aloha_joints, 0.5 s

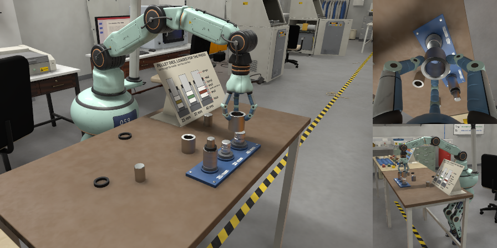R joints -1 49 49 0 75 56, 653 13 144, 0 1 -100, 57 -82 -1, 51, tips 0 -32 146, 30 16 146, -29 17 146. Torso joints 282. Base. Camera 1091 -843 511, -56 73 -39, 79 61 0
[-0.018, 0.861, 0.852, 0.004, 1.301, 0.978, 0.36, 0.000, -0.032, 0.146, 0.030, 0.016, 0.146, -0.029, 0.017, 0.146, 0.282, 0.000, 0.000, 0.000]

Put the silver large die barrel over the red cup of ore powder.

[-0.047, 0.887, 0.819, -0.001, 1.307, 1.008, 0.25, 0.000, -0.009, 0.137, 0.000, -0.001, 0.131, 0.000, 0.001, 0.131, 0.283, 0.000, 0.000, 0.000]
